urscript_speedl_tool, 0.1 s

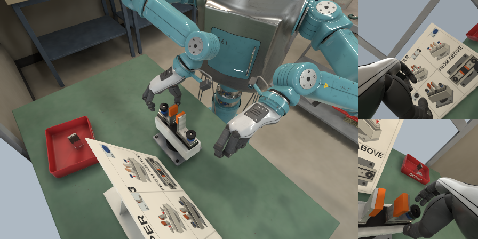R -44 485 431, 0 100 0, -100 0 -7, 56, tips 14 11 125, 21 83 126, 4 83 126. L 114 430 232, -26 90 -34, 73 41 54, 24, tips 17 -20 107, 16 -74 108, 6 -44 75. Base. Camera 622, 0 79 61, 100 -1 0

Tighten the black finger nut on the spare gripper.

speedl(in_tool([0.000, 0.000, 0.000, 0.00, 0.00, 0.00]), a=5) # right
rq_move(96) # right
set_thumb([0.000, 0.000, 0.000]) # right
set_index([0.000, 0.000, 0.000]) # right
set_middle([0.000, 0.000, 0.000]) # right
speedl(in_tool([0.000, 0.000, 0.000, 0.00, 0.00, 0.00]), a=5) # left
rq_move(191) # left
set_thumb([0.000, 0.000, 0.000]) # left
set_index([0.000, 0.000, 0.000]) # left
set_middle([0.000, 0.000, 0.000]) # left
set_base([0.000, 0.000, 0.00])
